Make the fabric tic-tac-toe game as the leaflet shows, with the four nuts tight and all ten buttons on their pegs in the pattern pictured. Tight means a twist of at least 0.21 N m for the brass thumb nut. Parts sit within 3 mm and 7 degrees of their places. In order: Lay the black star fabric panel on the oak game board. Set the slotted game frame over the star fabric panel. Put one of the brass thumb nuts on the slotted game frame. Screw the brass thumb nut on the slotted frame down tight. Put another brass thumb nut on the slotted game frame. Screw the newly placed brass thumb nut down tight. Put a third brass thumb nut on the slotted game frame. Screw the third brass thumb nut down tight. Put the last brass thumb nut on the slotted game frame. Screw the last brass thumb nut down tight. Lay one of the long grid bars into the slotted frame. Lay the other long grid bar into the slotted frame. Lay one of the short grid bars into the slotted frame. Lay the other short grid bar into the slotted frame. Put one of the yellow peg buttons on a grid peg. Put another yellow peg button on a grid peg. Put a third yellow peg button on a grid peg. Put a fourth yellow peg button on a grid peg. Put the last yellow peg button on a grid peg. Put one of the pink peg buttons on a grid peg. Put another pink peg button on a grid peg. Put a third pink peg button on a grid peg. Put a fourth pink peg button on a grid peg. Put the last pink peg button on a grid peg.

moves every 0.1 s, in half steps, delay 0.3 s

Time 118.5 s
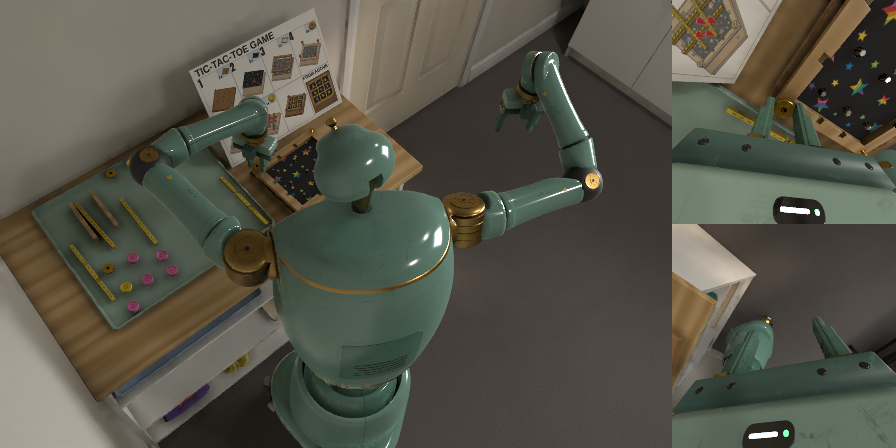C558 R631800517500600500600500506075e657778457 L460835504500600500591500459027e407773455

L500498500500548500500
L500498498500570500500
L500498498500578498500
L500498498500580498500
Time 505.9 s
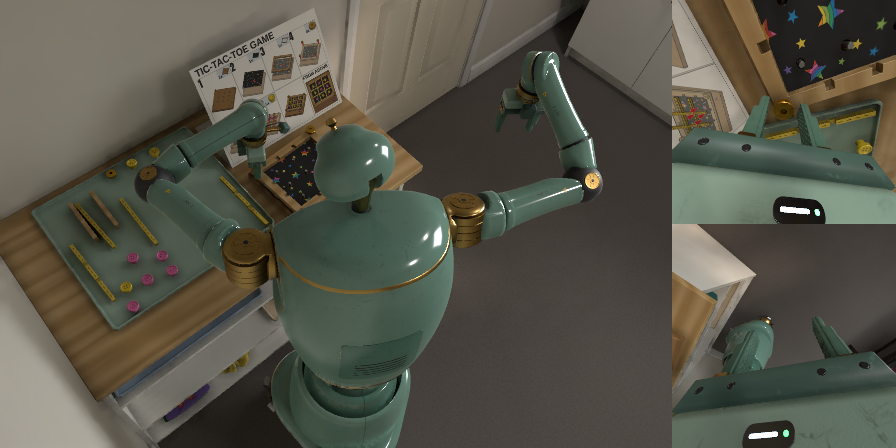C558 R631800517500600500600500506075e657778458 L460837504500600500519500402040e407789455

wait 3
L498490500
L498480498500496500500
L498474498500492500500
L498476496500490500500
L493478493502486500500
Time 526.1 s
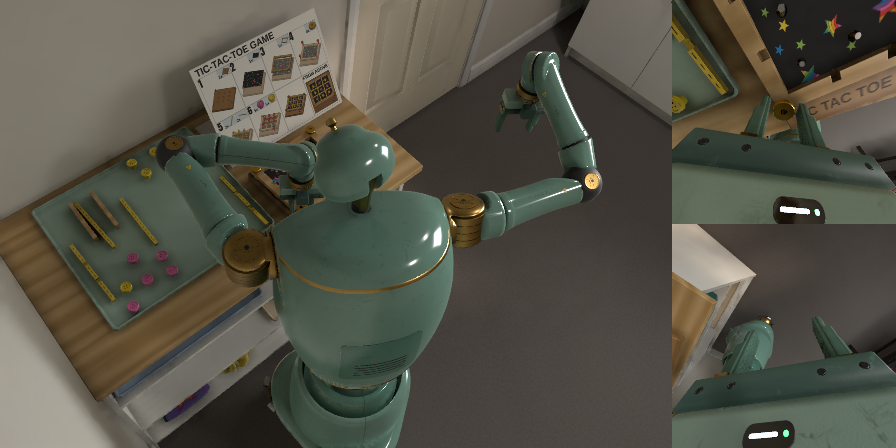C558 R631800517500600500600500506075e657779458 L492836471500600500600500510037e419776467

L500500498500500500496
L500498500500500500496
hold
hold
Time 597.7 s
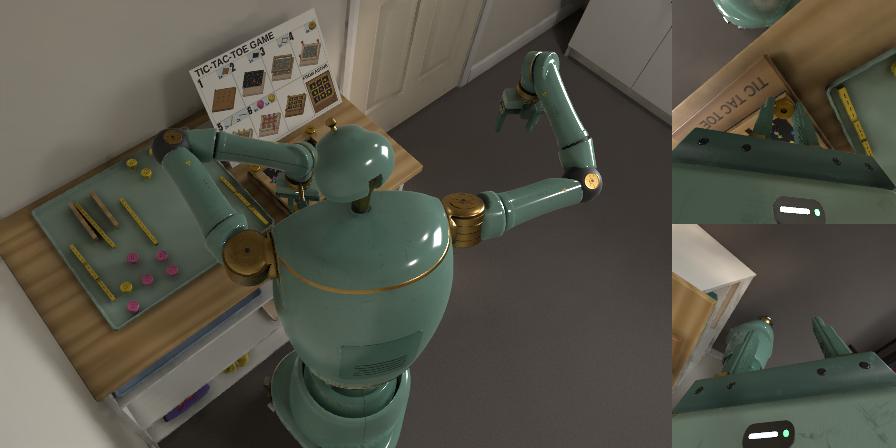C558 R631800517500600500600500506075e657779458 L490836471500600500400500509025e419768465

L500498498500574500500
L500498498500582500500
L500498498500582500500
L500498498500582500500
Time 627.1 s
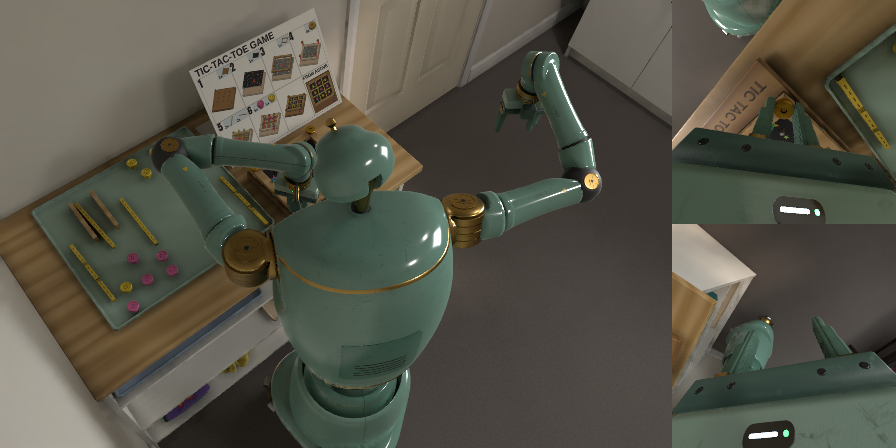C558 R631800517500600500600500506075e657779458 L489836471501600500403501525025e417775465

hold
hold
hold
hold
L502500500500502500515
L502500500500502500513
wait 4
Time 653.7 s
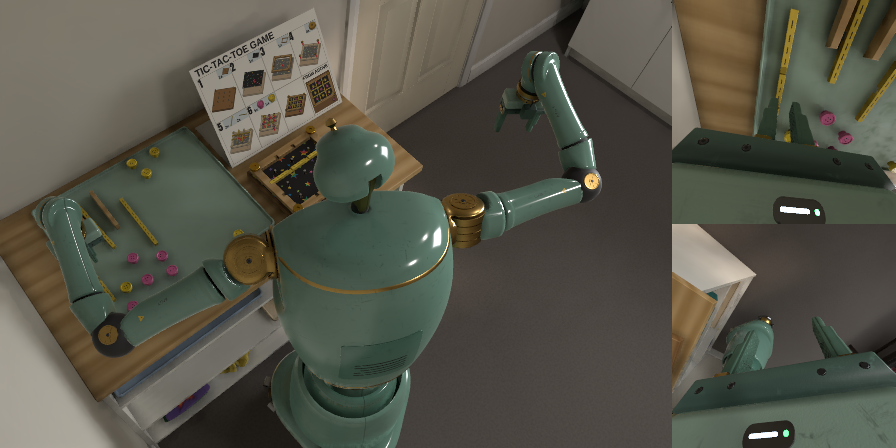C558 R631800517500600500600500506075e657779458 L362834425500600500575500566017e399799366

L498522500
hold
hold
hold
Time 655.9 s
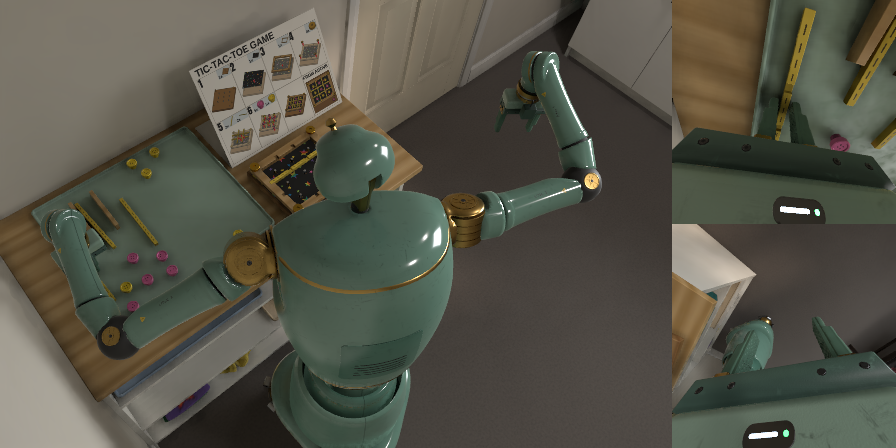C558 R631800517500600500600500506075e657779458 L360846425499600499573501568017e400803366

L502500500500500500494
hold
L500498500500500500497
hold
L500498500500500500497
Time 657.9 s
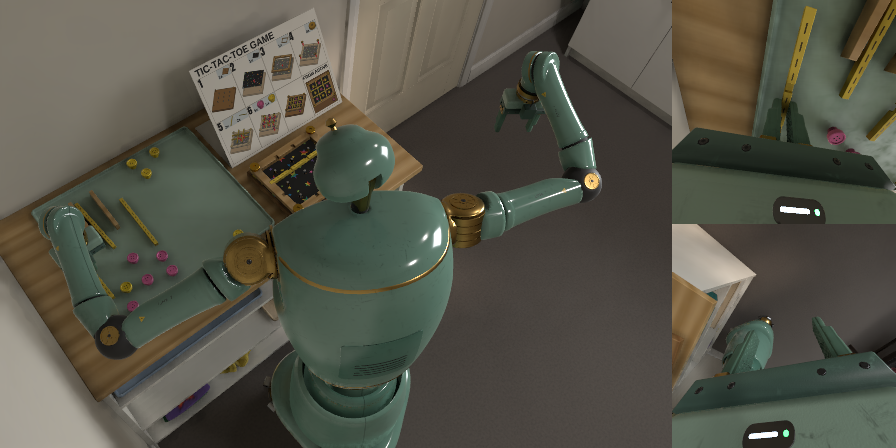C558 R631800517500600500600500506075e657779458 L361841425499600499573501568009e400801366

L538468535500516500500e488478513
L556484551500522498500e486482518
L569492562500528498500e485484526
L575496567500530500500e482482534
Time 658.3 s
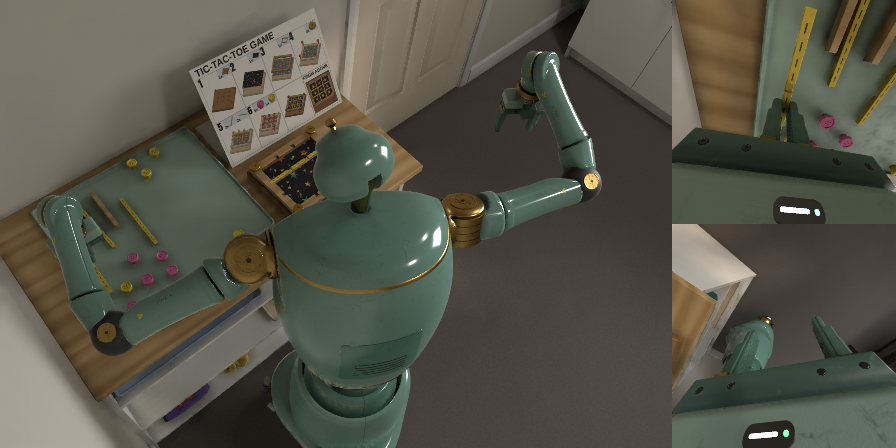C558 R631800517500600500600500506075e657779458 L363832427499600500577501564009e398797367

L576496569500530500500e479478540
L580500570500530498500e478474548
L580500570500530498500e478470552
L579498566500530498500e479466556
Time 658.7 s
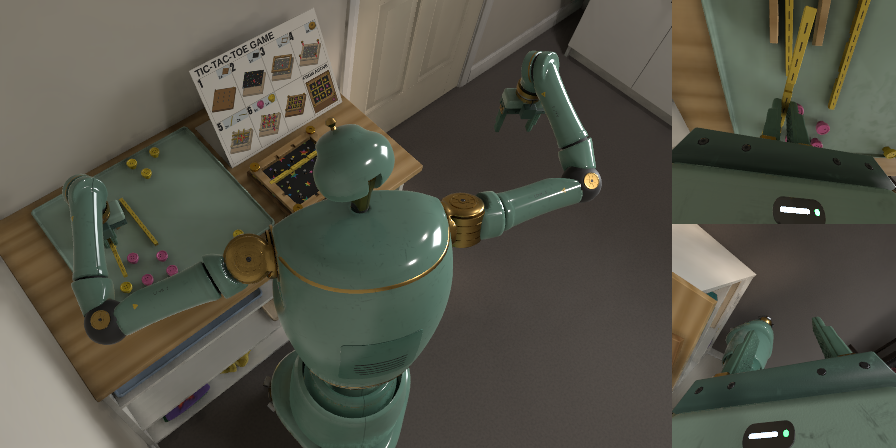C558 R631800517500600500600500506075e657779458 L376830439499600500588501548009e395793372

L579498562502530498500
L580498560502530498500
L582498556502530500500
L586496554500532500500
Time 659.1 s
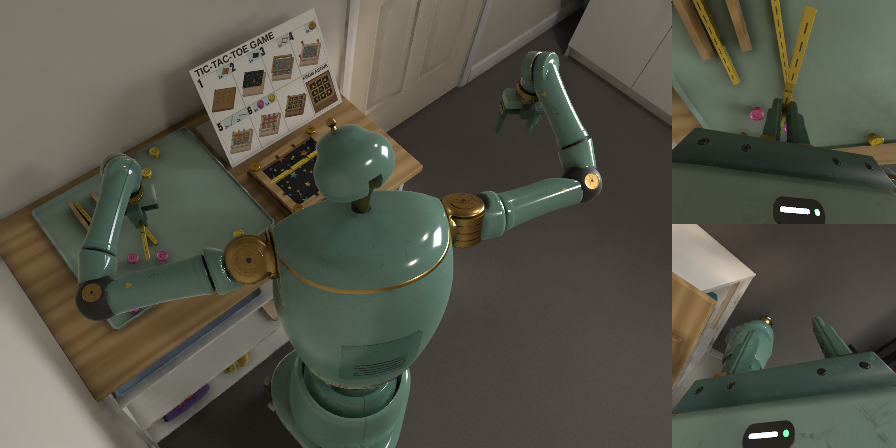C558 R631800517500600500600500506075e657779458 L393830454499600499596501528009e390787383

L590494553500530498500
L591494551502530498500
L591496549502530498500
L591496547502528498500e518456591
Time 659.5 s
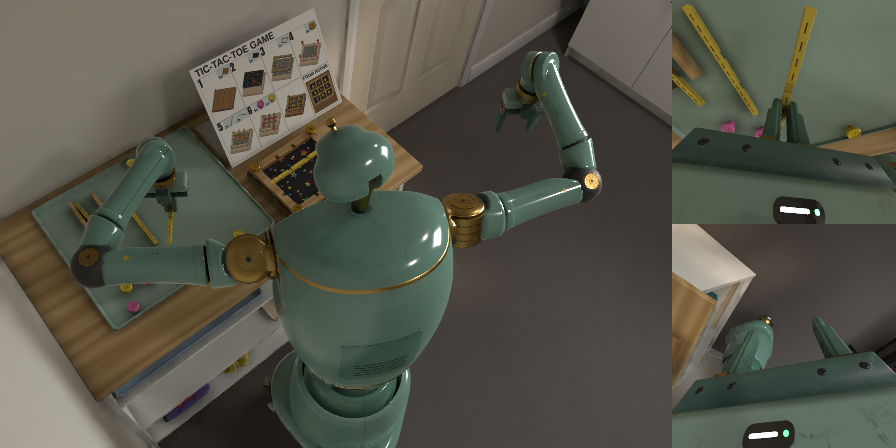C558 R631800517500600500600500506075e657779458 L410829466498600499600502506009e387778398

L593496547502526498500
L596498543502526498500
L596500537500528498500
L595500533500528498500
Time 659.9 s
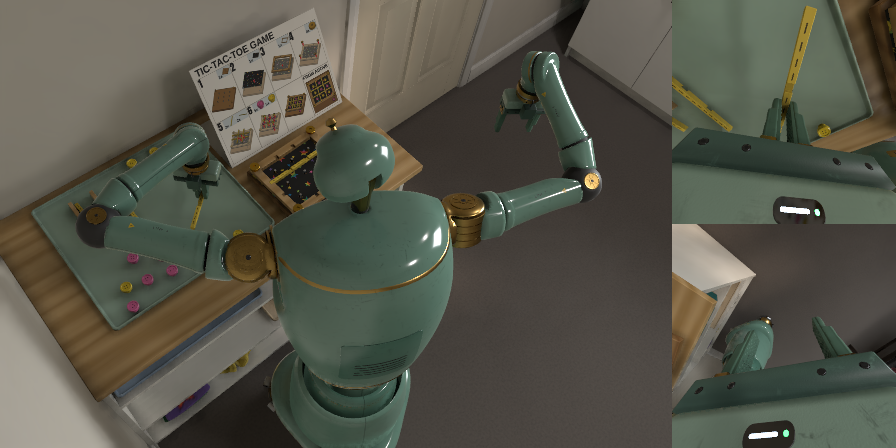C558 R631800517500600500600500506075e657779458 L429829476499600500599501485009e389769417

L597500531500528498500
L599500532502526498500
L597500533502526498500
L595500533502526498500
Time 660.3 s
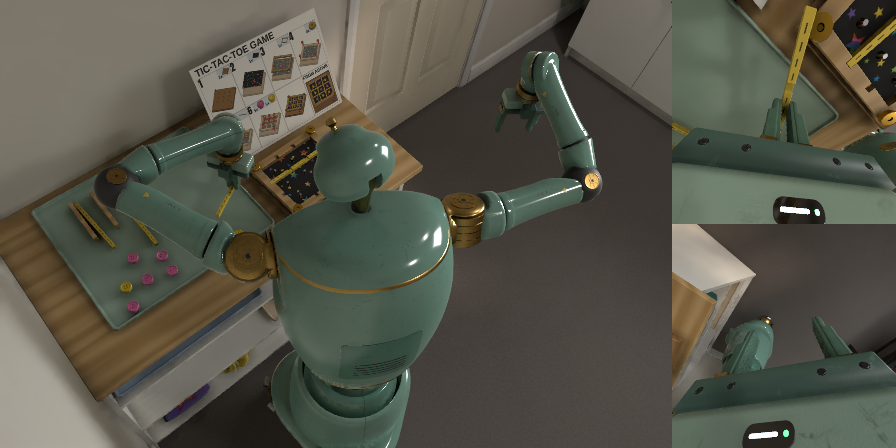C558 R631800517500600500600500506075e657779458 L449829485499600499594501466009e397763436

L597500535502528498500
L601500536500526498500
L595498533500524498500
L585500528502522498500
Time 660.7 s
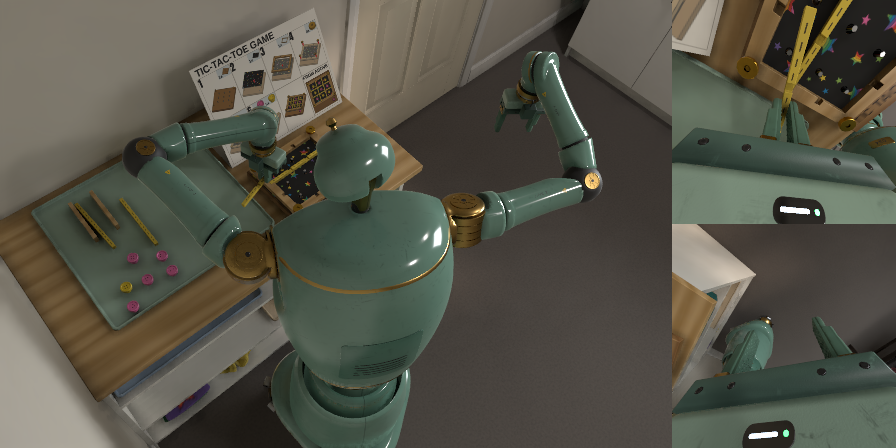C558 R631800517500600500600500506075e657779458 L469829491499600500586501449009e409760454

L570500524502520498500
L556502519502516498500
L539506515502512498500
L523510509502508498500
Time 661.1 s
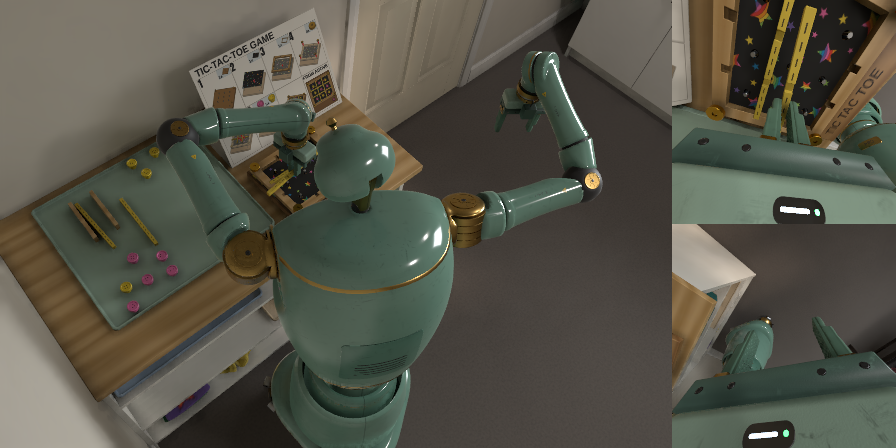C558 R632800517500600500600500506075e657779458 L488829498499600499575500434009e425761467

L511512505
L506514503
L502516500
L502516498
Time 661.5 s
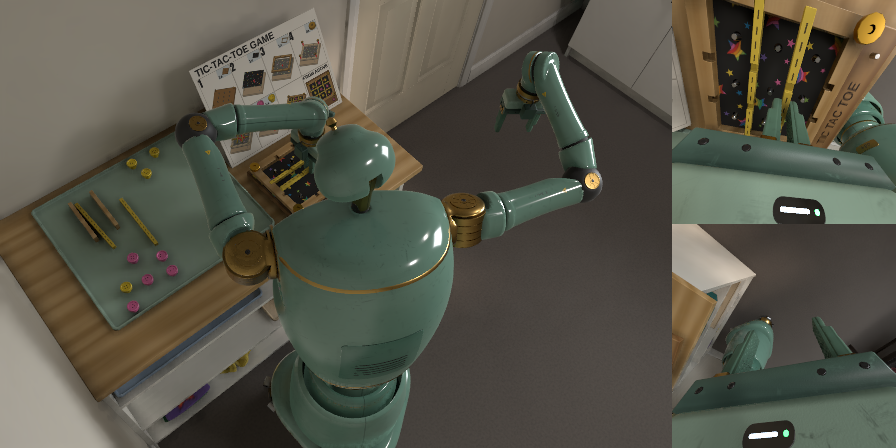C558 R632800517500600500600500506075e657779458 L497831501500600500569500427009e432763472

L502514498
L500512500
L500506500
hold
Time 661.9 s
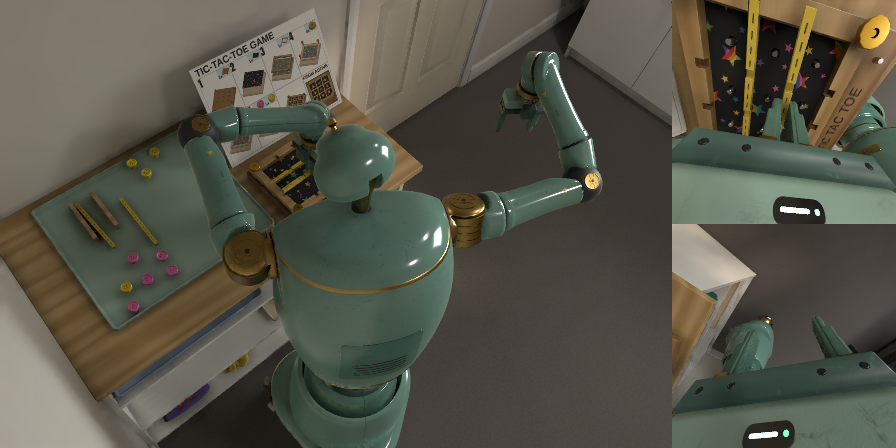C558 R631800517500600500600500506075e657779458 L498834502500600500569500427009e433765473

hold
hold
hold
hold
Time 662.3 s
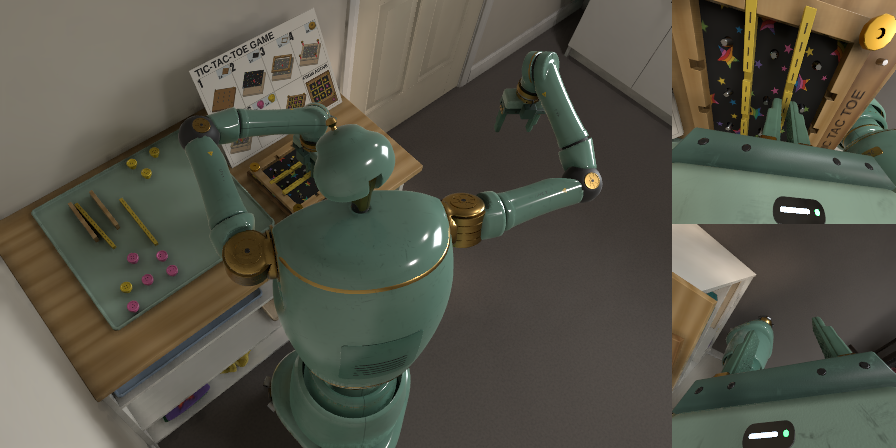C558 R631800517500600500600500506075e657779458 L498836502500600500569500427009e433766473

hold
L498500498
hold
L498500496500502500500
L498500498
hold
L498502498
hold
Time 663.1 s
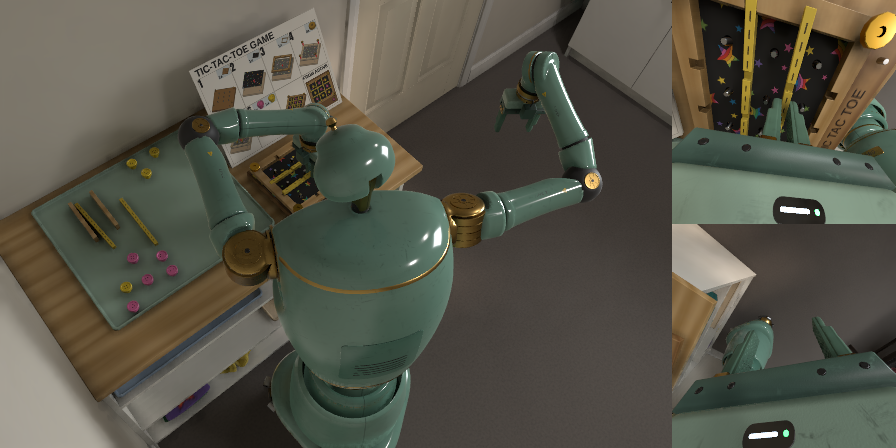C558 R631800517500600500600500506075e657779458 L498836502500600500568500427009e433766473

L500504498
L500504498
L498504498
L498504498
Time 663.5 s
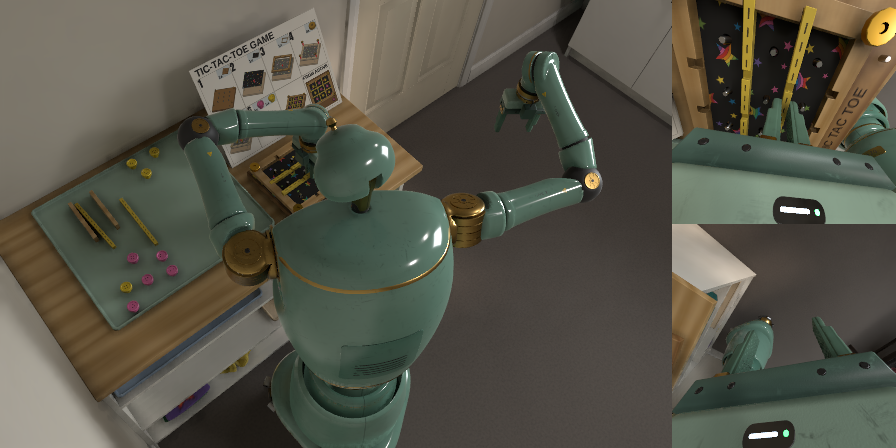C558 R631800517500600500600500506075e657779458 L498837501500600500568500427009e433766473

L498502498
L498502498
L498502498
L498504498
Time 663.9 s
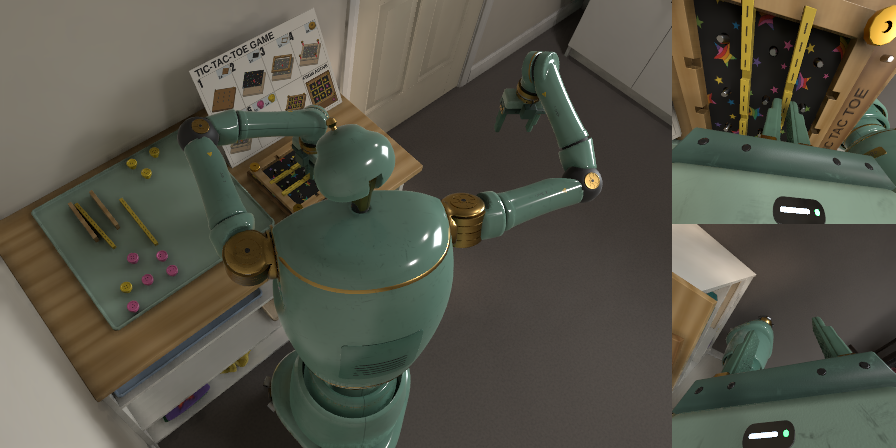C558 R631800517500600500600500506075e657779458 L498838501500600500568500427009e433767473

L498504498
L498504498
L498504498
L498504498
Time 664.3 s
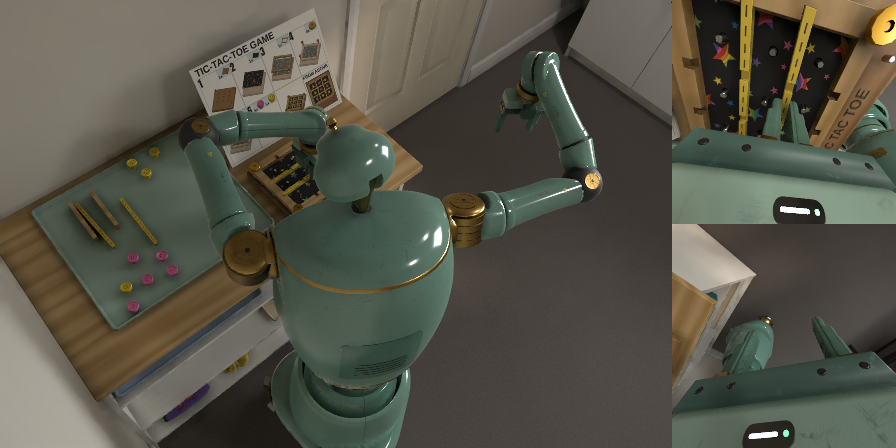C558 R632800517500600500600500506075e657779458 L498838501500600500568500427009e432767473

L496504498
L496504498
L500498498
L498498498
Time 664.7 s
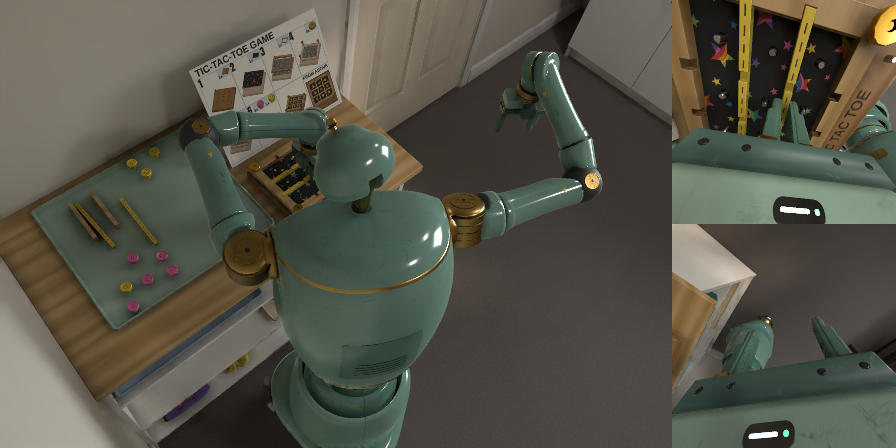C558 R632800517500600500600500506075e657779458 L498839501500600500568500427009e433768473

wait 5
L496498498
hold
hold
hold
hold
L498500500
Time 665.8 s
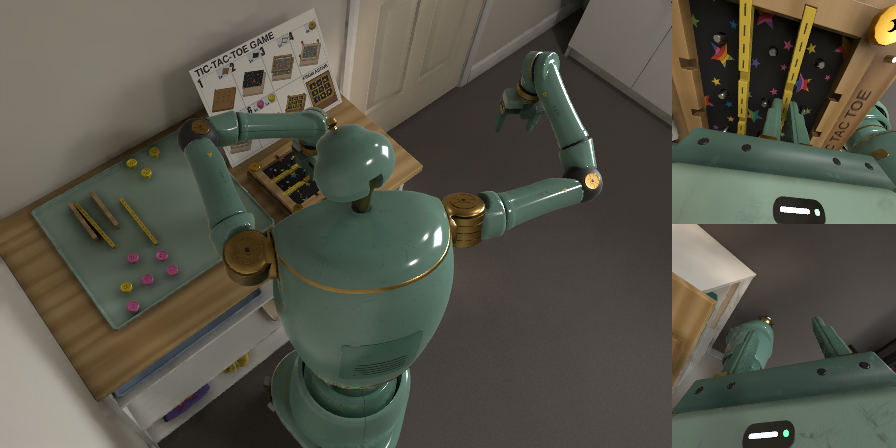C558 R632800517500600500600500506075e657779458 L498839501501600501568500427009e432768473

L500500500
hold
hold
hold
L500500498
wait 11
L500500500
L500502500
hold
hold
hold
hold
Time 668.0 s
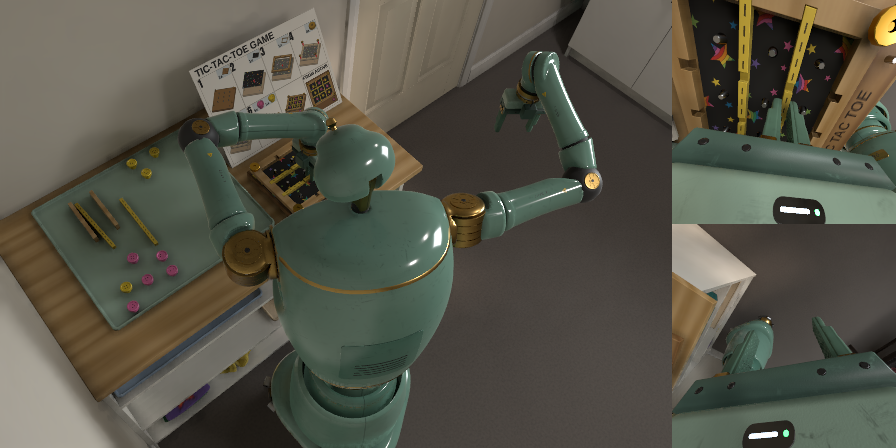C558 R631800517500600500600500506075e657779458 L498839501500600501568500427009e433768473

hold
L500500500
L502500500500500502508
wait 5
L498490500
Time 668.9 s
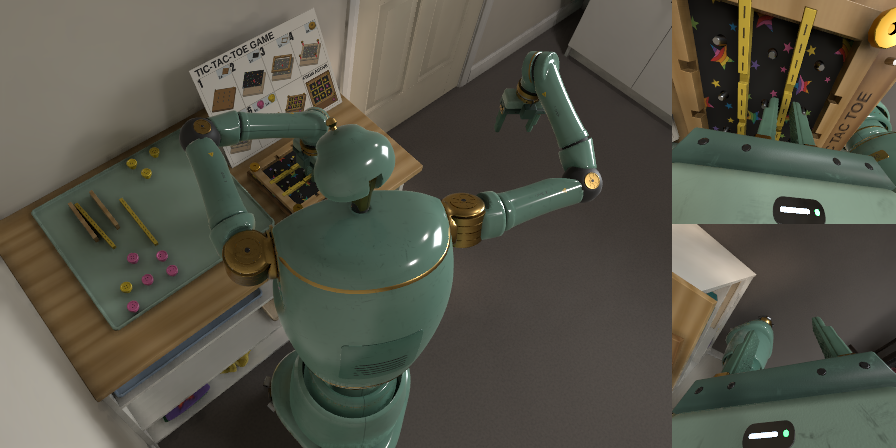C558 R631800517500600500600500506075e657779458 L498839501499600501568501427017e433768474

L498480500
L498472500498500500500
L498470500498502500500
L494464499500508500500
L486460498500514500500
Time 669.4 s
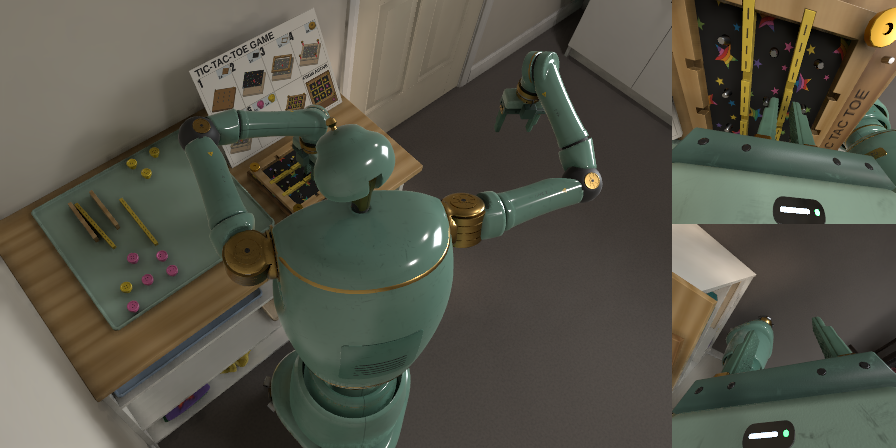C558 R631800517500600500600500506075e657779458 L498837501499600500568501427017e433767473

L464468494500520500500
L441482489500526500500
L421492489500530500500
L409498489498532500500
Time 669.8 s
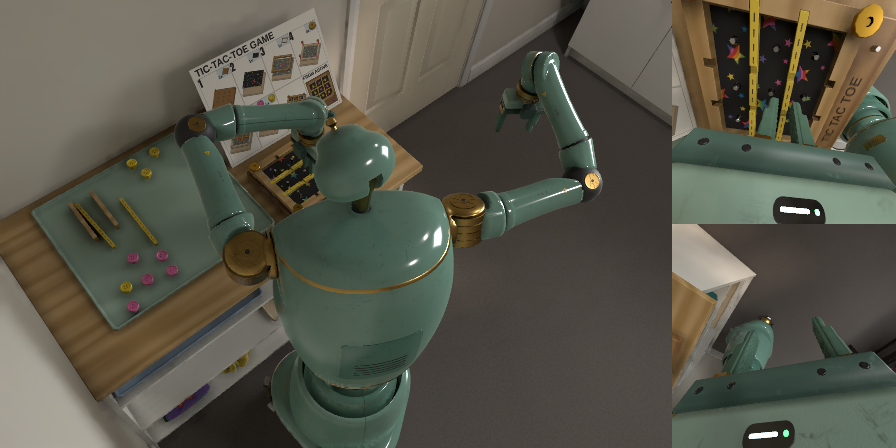C558 R632800517500600500600500506075e657779458 L495829501500600500562500422017e432763472

L407498485498534500500
L410498481500534502500
L410496479500534502500
L408496481500534502500
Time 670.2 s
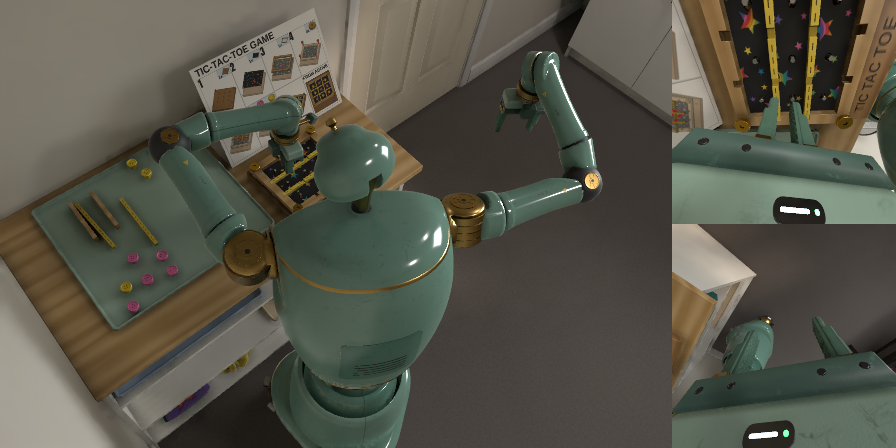C558 R631800517500600500600500506075e657779458 L478828499500600500544500410017e418765464

L408498481500534500500
L410498479500534500500
L412500476498534502500
L412500474500534502500
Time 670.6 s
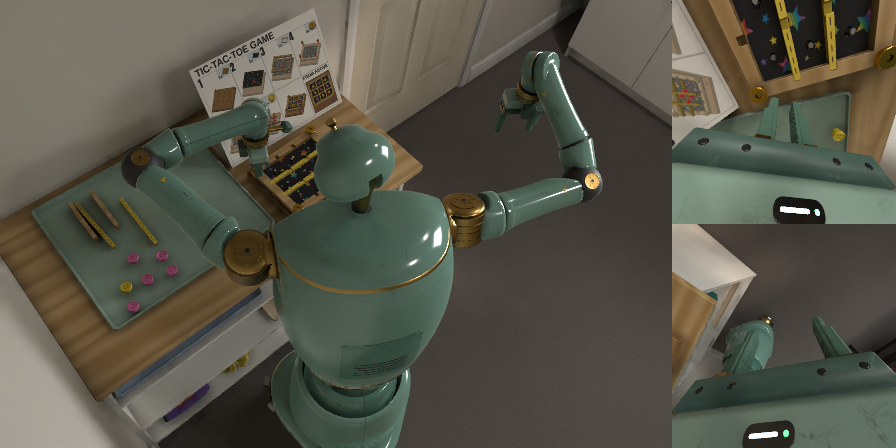C558 R631800517500600500600500506075e657779458 L459827495500600500520500402017e405769451

L410502473500534502500
L409504471500534500500
L411506469498532500500
L413506468500532502500
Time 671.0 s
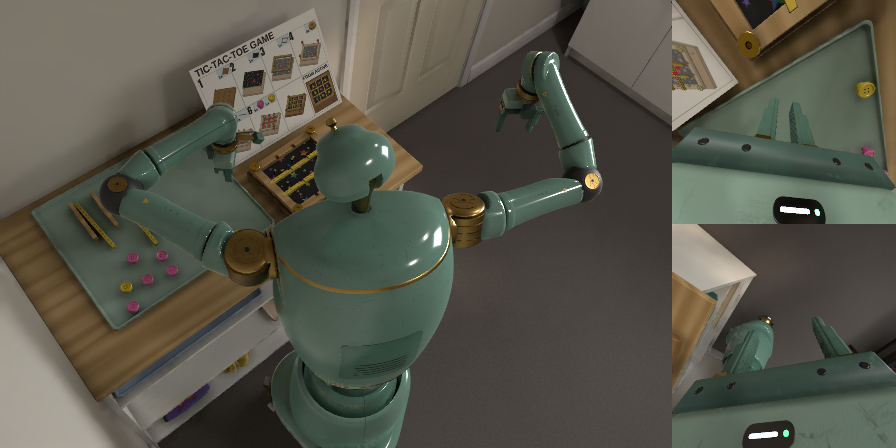C558 R632800517500600500600500506075e657779458 L441827490500600500494500400017e395773436

L412504463500534502500
L412502458500534502500
L412502458500534500500
L414500460500534500500
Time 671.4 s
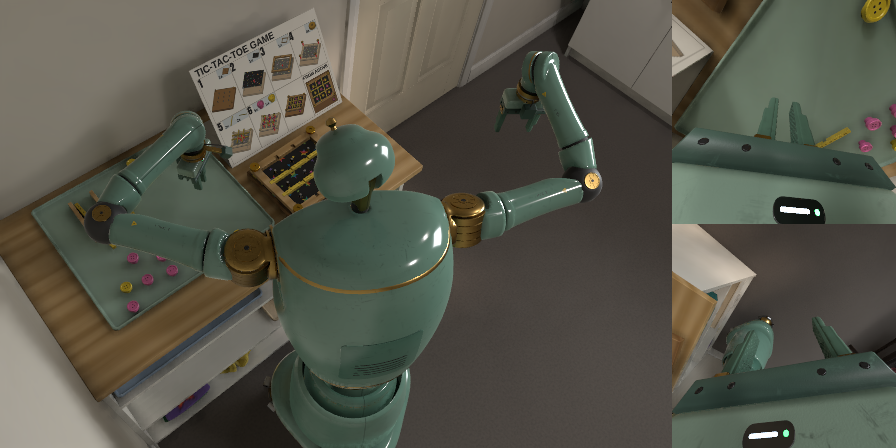C558 R631800517500600500600500506075e657779458 L422829483500600500470500404017e389778421

L414502458500534502500
L417504454500532502500
L423504457500530502500
L432504464500528500500
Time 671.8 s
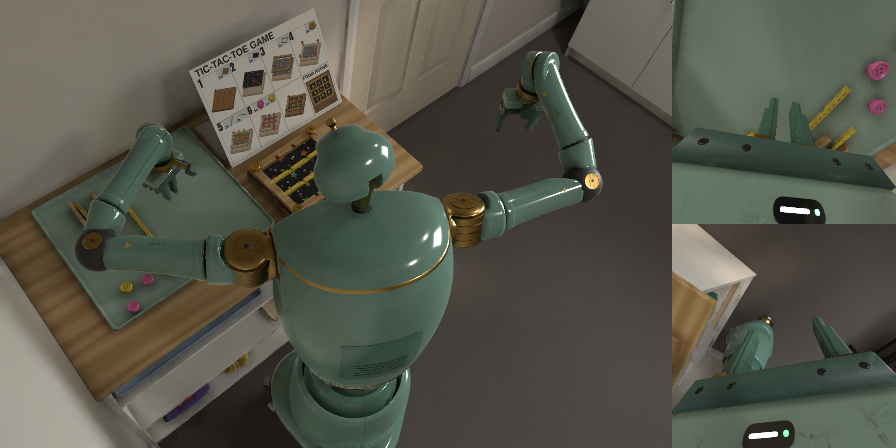C558 R631800517500600500600500506075e657779458 L403829474500600500448500415017e387780406

L449510474498524500500
L466518482498518502500
L477524487500510502500
L485528492500506500500
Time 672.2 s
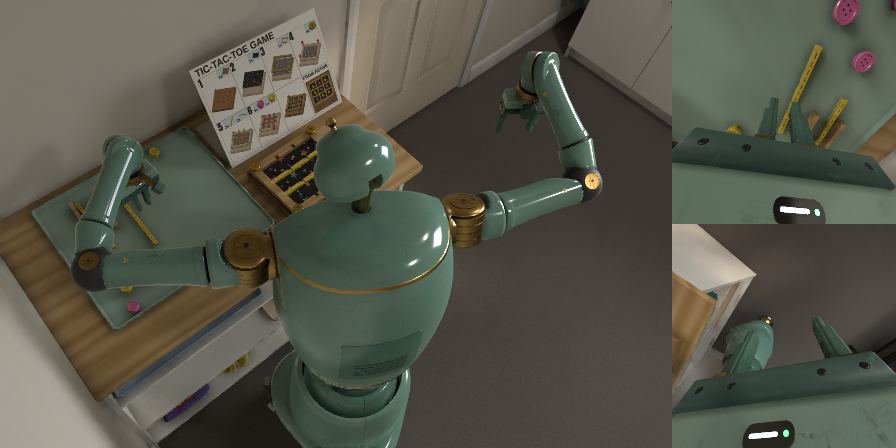C558 R631800517500600500600500506075e657779458 L388830466500600500431500428017e388780394

L493532495500504500500
L496532498
L498528498502502500500
L500522500502502500500
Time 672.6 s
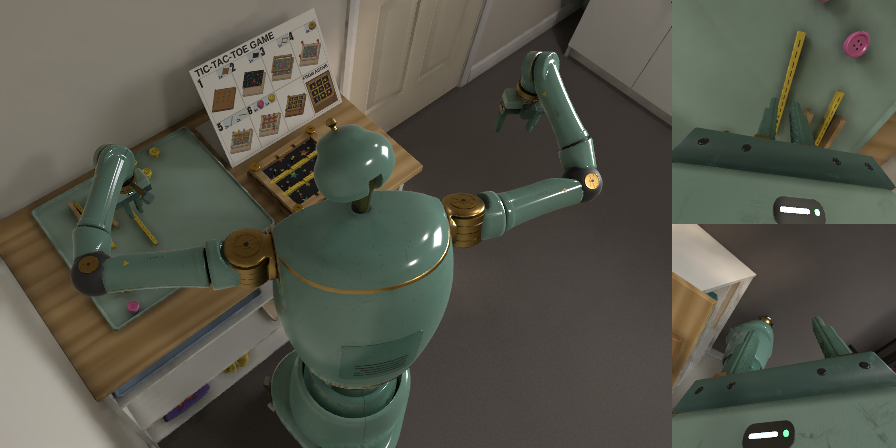C558 R631800517500600500600500506075e657779458 L383836464500600499425499433017e388781392

L500512500
hold
hold
hold
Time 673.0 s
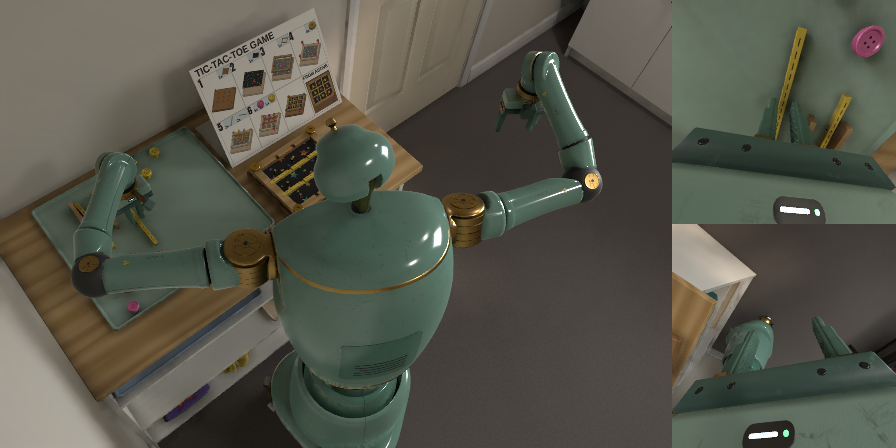C558 R631800517500600500600500506075e657779458 L383841464500600500424500435017e388781391

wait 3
L500502498
L500506500
L500510500
L500512500
L500512500
L500512500
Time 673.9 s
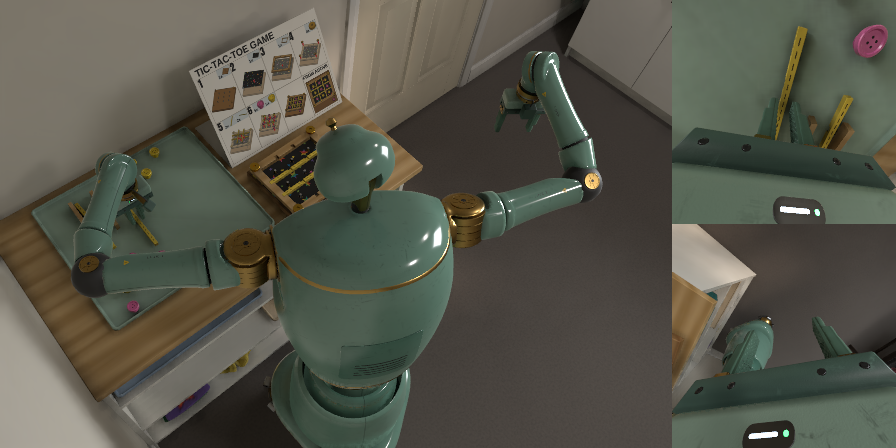C558 R631800517500600500600500506075e657779458 L383842464500600500424500435017e388781391

L500512500
L500508498
L500504498
hold
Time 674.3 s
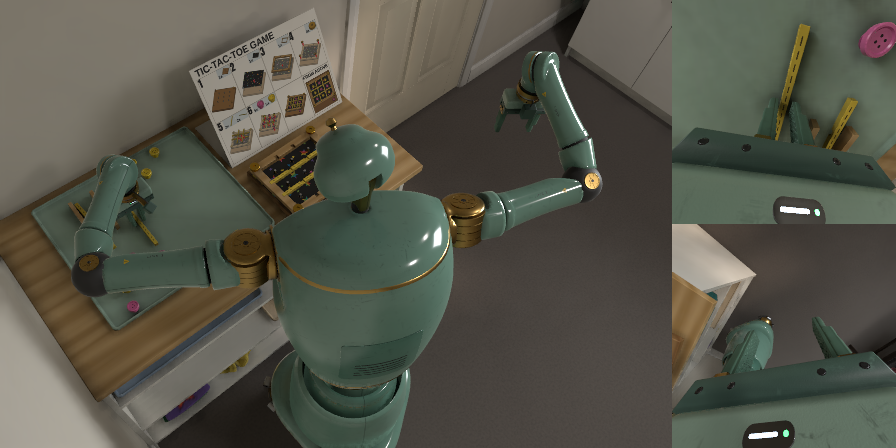C558 R631800517500600500600500506075e657779458 L383845464500600500424500434017e388782392

hold
hold
hold
L500498500500500498494
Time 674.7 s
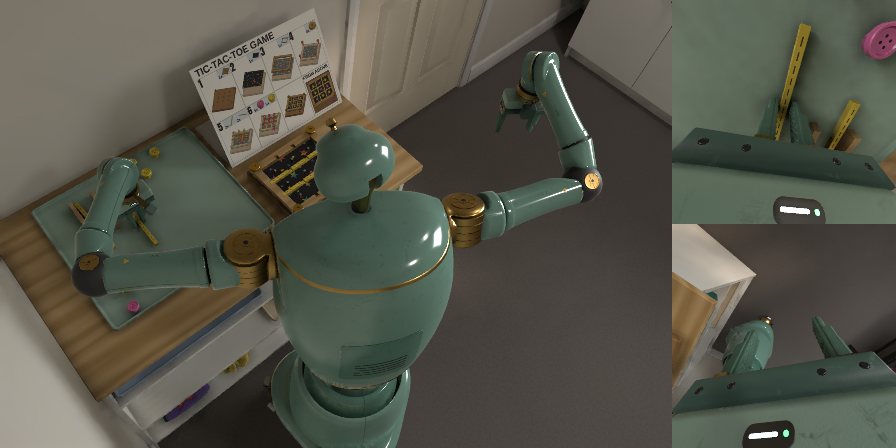C558 R631800517500600500600500506075e657779458 L383846464500600500424500435017e388782392

hold
L500498500500500500496
hold
L500500498500500500497
L500500498
hold
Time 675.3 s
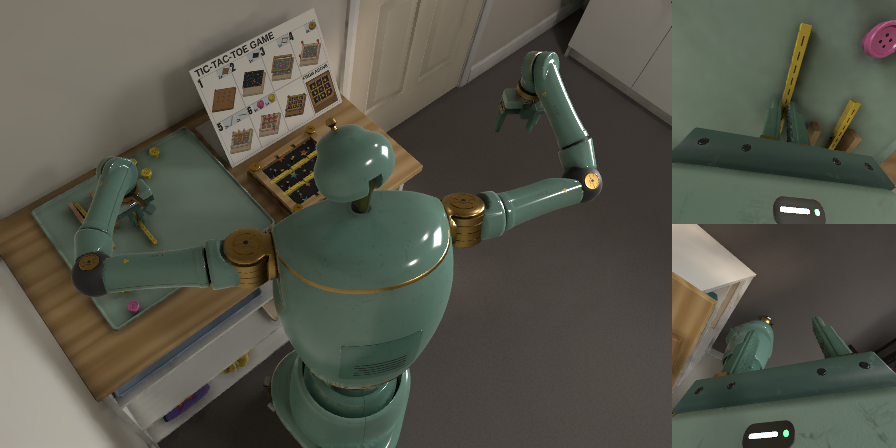C558 R631800517500600500600500506075e657779458 L383846464500600500424500434009e388782392

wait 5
L500490502
L500480502
L502474502
L502470500
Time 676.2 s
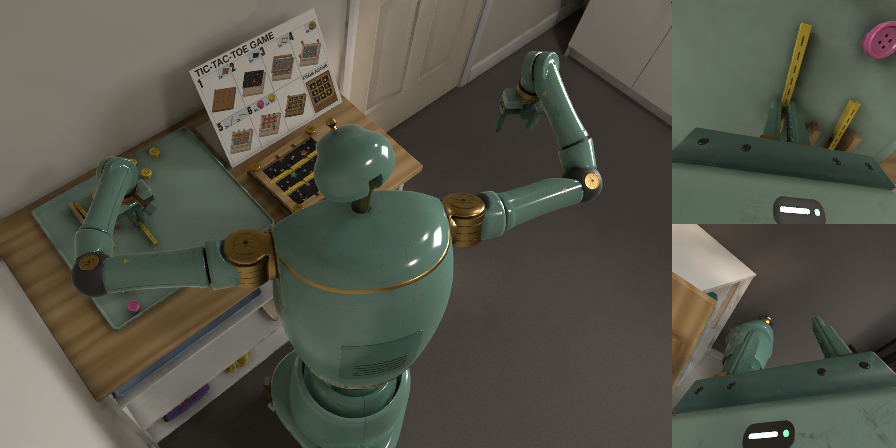C558 R631800517500600500600500506075e657779458 L383846464500600500424500434009e388782392

L500462498
L502454498
L516450504
L533454510
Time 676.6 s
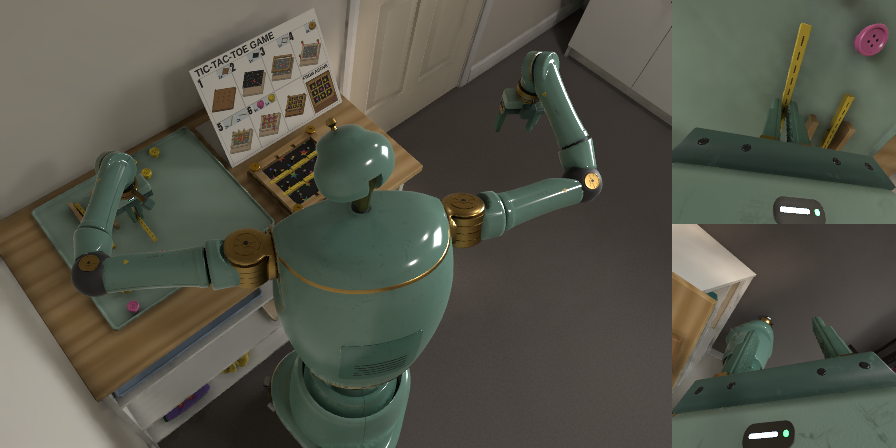C558 R631800517500600500600500506075e657779458 L383840464500600500424500434009e388781392

L554468516
L572484523
L586494526
L593498529e496496548
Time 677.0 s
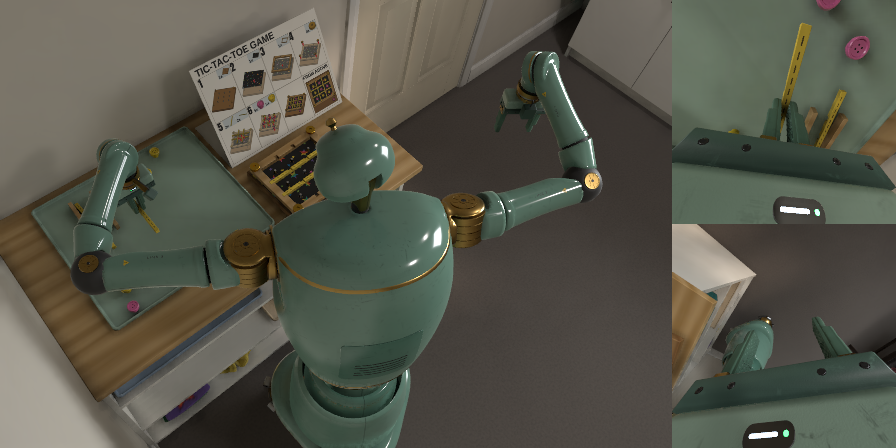C558 R631800517500600500600500506075e657779458 L388831465500600500425500434009e388780393

L597498530e498492554
L597496528
L598498526500498500500
L597500528
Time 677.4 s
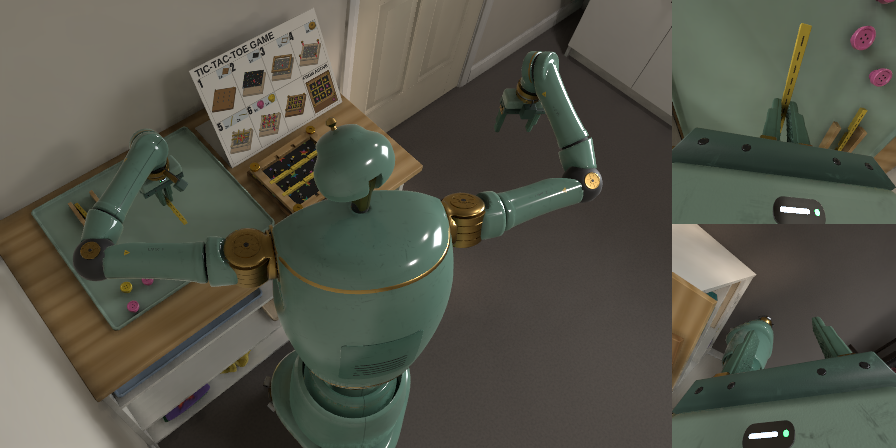C558 R631800517500600500600500506075e657778458 L406829471500600500424500434009e387780400

L595498531
L593496535500500498500
L592494537
L594494537
